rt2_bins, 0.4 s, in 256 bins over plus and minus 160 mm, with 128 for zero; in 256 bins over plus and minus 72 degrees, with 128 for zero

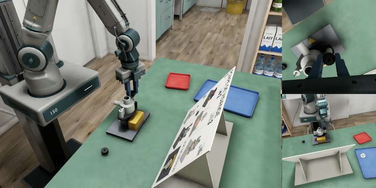R 416 153 137, 0 0 -100, 29 96 0, 26. Camera 891 -442 674, -48 66 -59, 83 56 -4

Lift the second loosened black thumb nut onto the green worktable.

0 129 128 128 128 128 211 254
